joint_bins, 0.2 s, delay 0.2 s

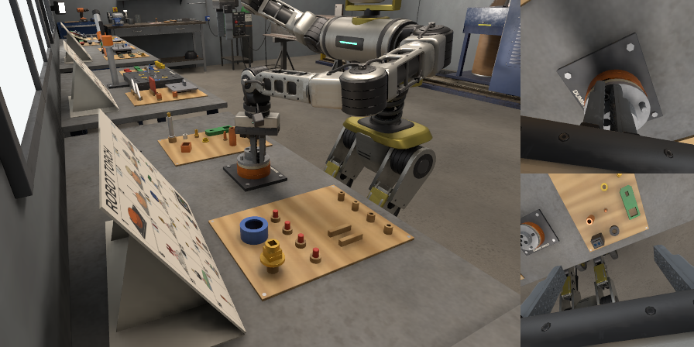R joints 135 60 -102 103 -62 112 -124, 368 -292 1141, 0 0 -100, -17 -99 0, 110. L joints 80 21 -89 96 81 -88 -53, 425 40 851, 0 0 -100, 79 -61 0, 8. Torso joints 367. Base. Camera 814 836 1236, -40 -81 -44, -89 45 -2

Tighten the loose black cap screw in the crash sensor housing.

128 128 128 128 128 128 128 255 126 128 130 130 128 126 217 54 128 128 128 128
